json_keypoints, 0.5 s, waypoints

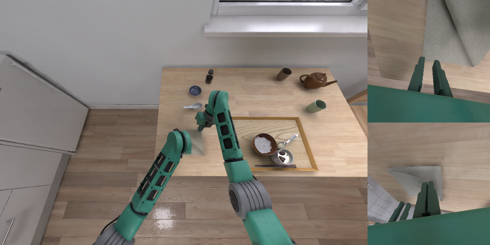R 476 -92 43, -28 26 -92, 11 -95 -30, 1. L 353 20 44, 0 0 -100, -6 -100 0, 20. Base. Head 0 69. Camera 256 0 738, 36 0 -93, 0 -100 0
{"right": {"points": [510.5, -123.3, 154.2, 475.2, -82.1, 46.6, 477.5, -102.4, 40.3]}, "left": {"points": [352.8, 20.0, 164.3, 351.6, 0.2, 44.3, 353.9, 40.1, 44.4]}, "base": [0.0, 0.0, 0.000], "head": [0.001, 1.199]}

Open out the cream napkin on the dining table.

{"right": {"points": [510.7, -123.3, 154.3, 475.2, -80.5, 47.3, 477.9, -104.1, 39.8]}, "left": {"points": [350.5, 19.9, 126.9, 349.3, 0.1, 6.9, 351.6, 40.0, 6.9]}}
